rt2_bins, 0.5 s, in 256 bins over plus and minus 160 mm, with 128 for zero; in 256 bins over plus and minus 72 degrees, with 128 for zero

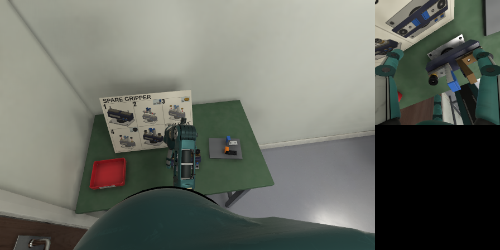R 460 -93 111, 0 0 -100, -95 -32 0, 148, tips 0 -84 152, 75 43 152, -73 42 153. Base. Camera 100 -23 845, 54 -18 -82, -32 -95 0

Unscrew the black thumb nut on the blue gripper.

0 100 119 128 128 128 128 0 128 128 128 129 128 128 128 128 128 128 128 128
